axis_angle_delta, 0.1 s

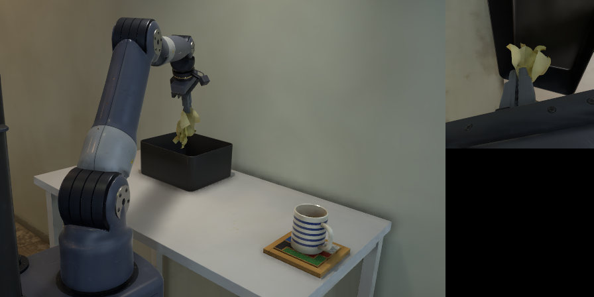R 627 314 240, 35 19 -92, -87 -30 -40, 2. Base. Camera -377 -680 534, 74 61 -29, 65 -76 5

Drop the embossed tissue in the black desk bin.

position: 0.0 0.0 -3.3; rotation: 0.43 -0.86 0.27 0.1; gripper: 0.0
base: 0.0 0.0 0.0
